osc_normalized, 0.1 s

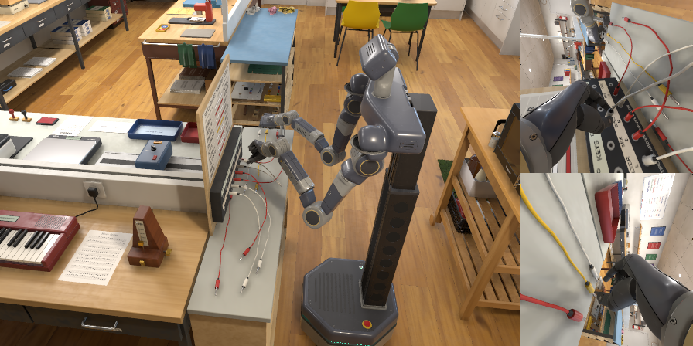R 506 -548 47, 9 -70 -71, 99 1 12, 13, tips 15 27 124, 16 67 125, 6 44 74, -10 40 66, -21 39 59. L 529 -53 172, 70 -1 -71, 1 100 -1, 1, tips 12 -36 124, 16 -59 126, 7 -45 63, -10 -43 56, -22 -42 51. Base. Camera 316 1390 1222, 9 -79 -61, -99 -11 -1

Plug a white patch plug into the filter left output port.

[0.000, 0.000, 0.000, 0.000, 0.000, 0.000, 0.74, 0.000, 0.000, 0.000, 0.000, 0.000, 0.000, 0.000, 0.000, 0.000, 0.000, 0.000, 0.000, 0.000, 0.000, 0.000, 0.005, -0.001, -0.003, 0.000, 0.000, 0.000, 1.00, 0.000, 0.000, 0.000, 0.000, 0.000, 0.000, 0.000, 0.000, 0.000, 0.000, 0.000, 0.000, 0.000, 0.000, 0.000, 0.000, 0.000, 0.000]
